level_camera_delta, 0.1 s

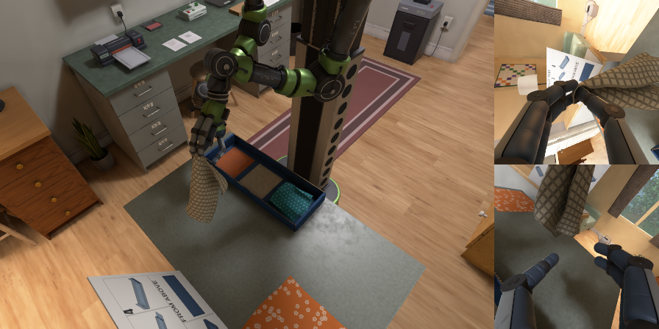R -195 756 675, -25 31 -92, -87 -49 7, 52, tips 0 -36 146, 12 34 147, -12 34 147. L -168 578 542, -35 40 -84, 16 92 37, 0, tips 0 5 147, 12 -6 148, -12 -5 148. Base. Camera 950, -5 77 64, 100 7 0

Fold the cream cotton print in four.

R503497501493519484501i500501500m500500500 L489499511500493500501t500489495i500508497m500510496 B500500500
